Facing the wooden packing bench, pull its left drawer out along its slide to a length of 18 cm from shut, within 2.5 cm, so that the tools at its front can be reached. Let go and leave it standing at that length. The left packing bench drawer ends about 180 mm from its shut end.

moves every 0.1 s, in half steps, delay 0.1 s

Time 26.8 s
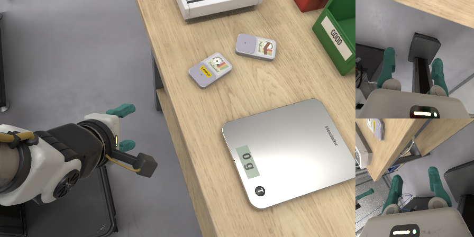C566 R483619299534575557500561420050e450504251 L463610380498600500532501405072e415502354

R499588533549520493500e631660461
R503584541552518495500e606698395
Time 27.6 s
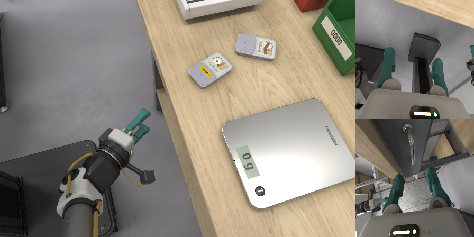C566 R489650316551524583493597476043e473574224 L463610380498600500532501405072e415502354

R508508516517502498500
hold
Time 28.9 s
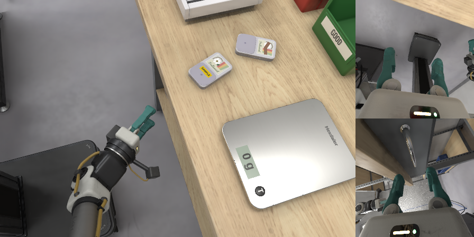C566 R491651319552515584493599487043e468586223 L463610380498600500532501405072e415502354

R536500570
R544502583
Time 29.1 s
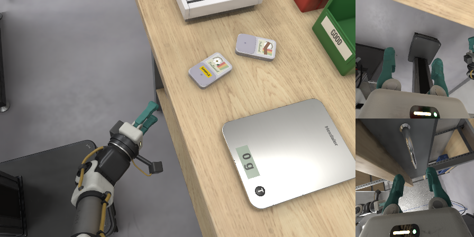C566 R494652324552514584494599487043e469587225 L463610380498600500532501405072e415502354

R541502576
R529502556
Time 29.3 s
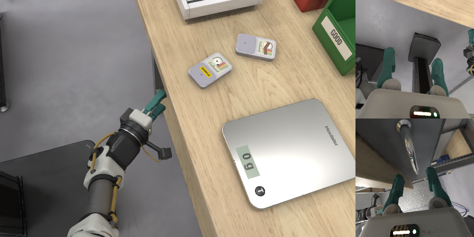C566 R498652332552514584494599487043e470589232 L463610380498600500532501405072e415502354

R520500536499500502460
R508500516499500502460
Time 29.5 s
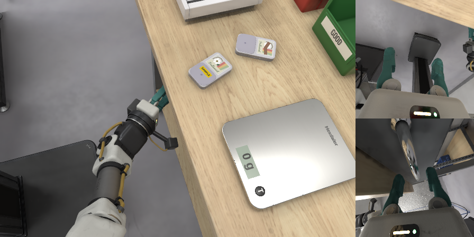C566 R501652338552515584494599487043e471591237 L463610380498600500531501405072e415502354

R502500504500500500460
hold
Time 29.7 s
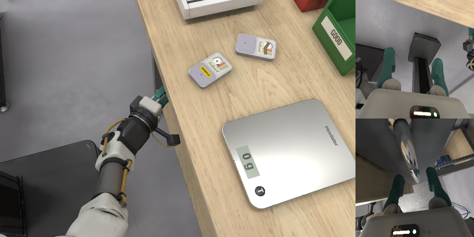C566 R502653339552515584493599487043e471591239 L463610380498600500532501405072e415502354

hold
R498498499500500500473
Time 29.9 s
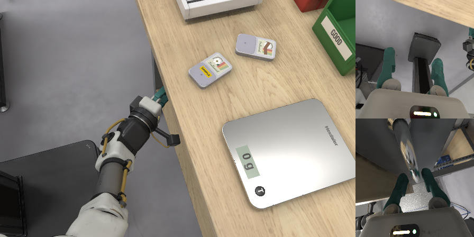C566 R502653339552515584493599487026e471591239 L463610380498600500532501405072e415502354

hold
hold
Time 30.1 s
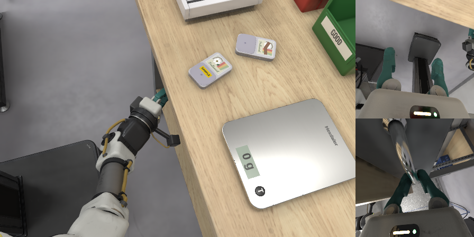C566 R502654339552516584493599486010e471591239 L463610381498600500532501405072e415502354

hold
hold
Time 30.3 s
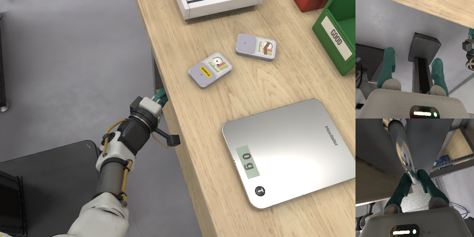C566 R502654339552516584493599486010e471591239 L463610380498600500532501405072e415502354

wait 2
R495490496
R485490493
R469492488502500497500
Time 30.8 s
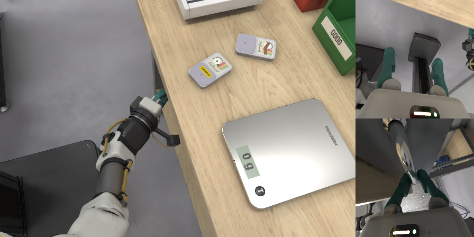C566 R502654339552516584493599486010e471591239 L463610380498600500532501405072e415502354

R448492482504500495500
R430494475
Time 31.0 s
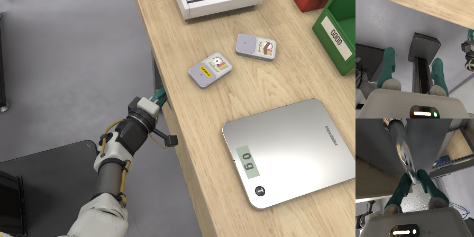C566 R500654338553515584494599486010e471591238 L463611381497600500532501405072e415502354

R416496471502498497500
R411496470
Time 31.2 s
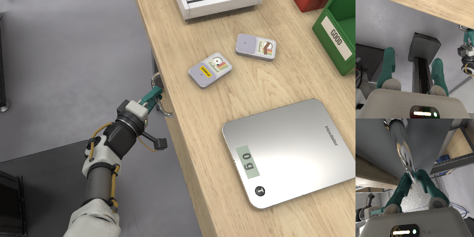C566 R495654337553514584495599487010e470592236 L463610381498600500532501405072e415502354

R410498469
R410500469
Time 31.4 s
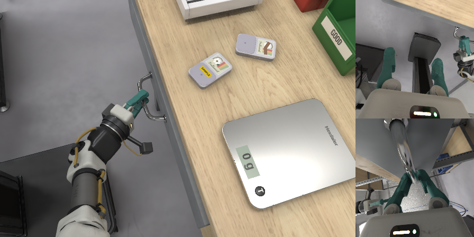C566 R484653333553513584496599487010e469593234 L463610381498600500532501405072e415502354

R410500469
R412500469
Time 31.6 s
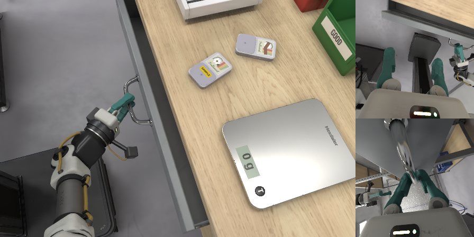C566 R476653331553513584496599487010e466595231 L463610381498600500532501405072e415502354

R420502472
R436502477
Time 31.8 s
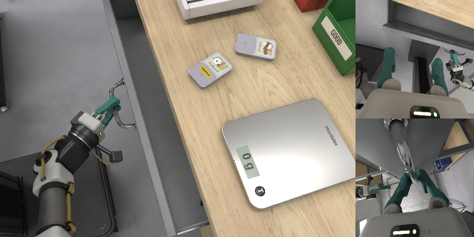C566 R468653328553513584496599488010e461599226 L463610380498600500532501405072e415502354

R452502483
R466502488
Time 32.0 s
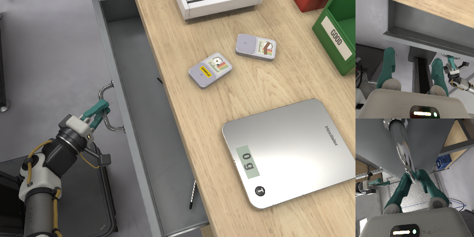C566 R462653326553512584496599488010e457602223 L463610380498600500532501405072e415502354

hold
hold
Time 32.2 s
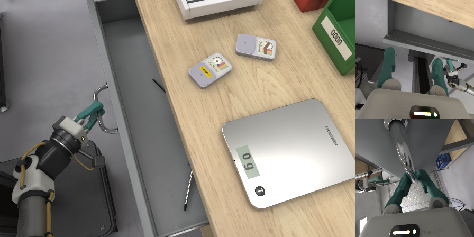C566 R460654325553512584496599488010e455603221 L463610380498600500532501405072e415502354

hold
R497502498499500502518e489504491
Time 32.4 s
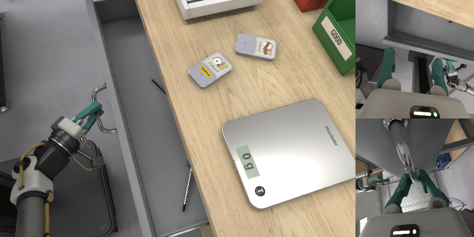C566 R459654325553512584496599488010e454603221 L463610380498600500532501405072e415502354

hold
hold
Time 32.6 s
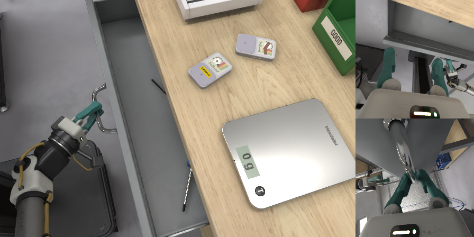C566 R459654325553512584496599488010e454604220 L463610380498600500532501405072e415502354

hold
R497500498500500500523
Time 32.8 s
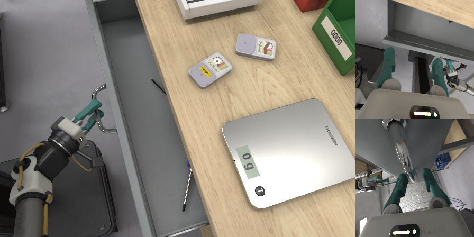C566 R459654325553513584496599488028e453604220 L463610380498600500532501405072e415502354

R488498486e492498488
R478498467500500500530e481496472
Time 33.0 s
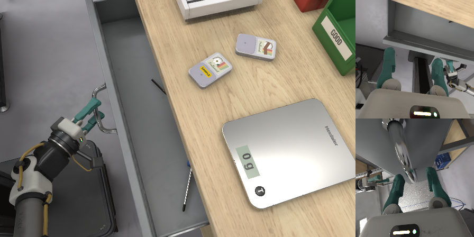C566 R459654325553513584496599488050e453604220 L463610380498600500532501405072e415502354

R464500443e461492449
R453504427e443490434
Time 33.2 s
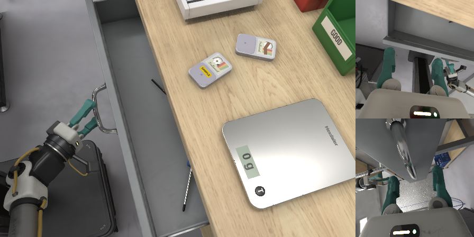C566 R457654321553513584496599487071e451603217 L463610380498600500532501405072e415502354

R452504426e435486433
R455500434e438484443
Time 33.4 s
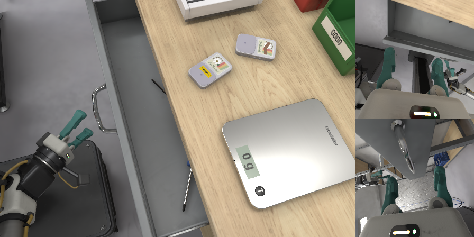C566 R452654314553513584495599487072e446602211 L463610380498600500532501405072e415502354

R469498450e452484457
R479498465
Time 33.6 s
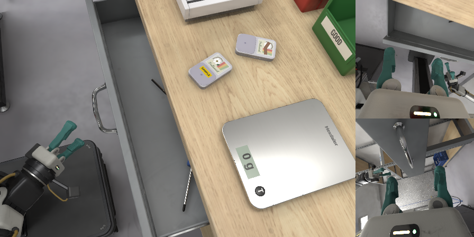C566 R448654308553513584495599487072e440601205 L463610380498600500532501405072e415502354

R489500481e486492486
hold
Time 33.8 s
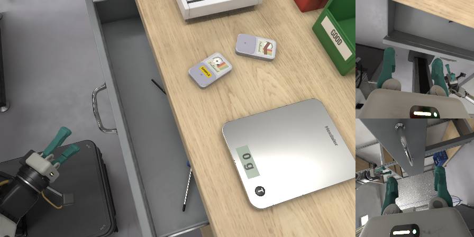C566 R446654305553513584495599487072e437599202 L463610380498600500532501405072e416502354

R498498499
hold
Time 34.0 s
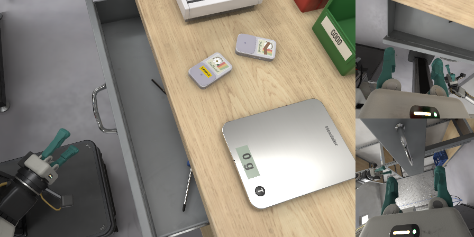C566 R446654304553513584495599488072e436599202 L463610380498600500532501405072e416502354

hold
hold
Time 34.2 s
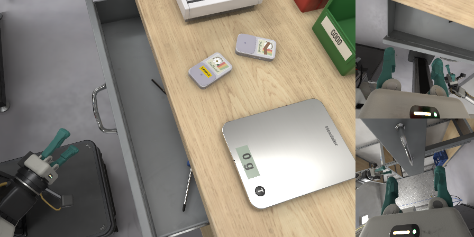C566 R446654304553513584496599488072e436599202 L463610380498600500532501405072e416502354

hold
hold
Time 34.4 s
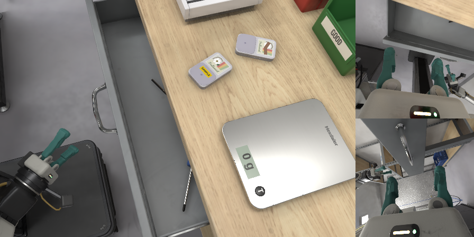C566 R446654304553513584496599488072e436599202 L463610380498600500532501405072e416502354

hold
hold
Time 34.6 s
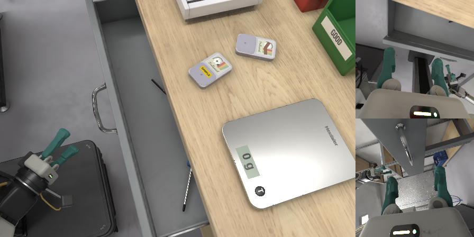C566 R446654304553513584496599488072e436599202 L463610380498600500532501405072e416502354

hold
hold
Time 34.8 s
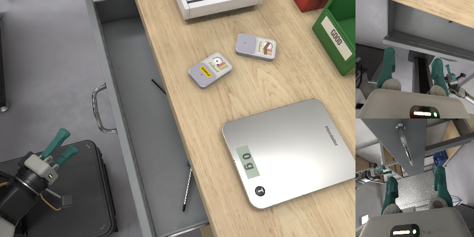C566 R446654304553513584496599488072e436599202 L463610380498600500532501405072e416502354

done
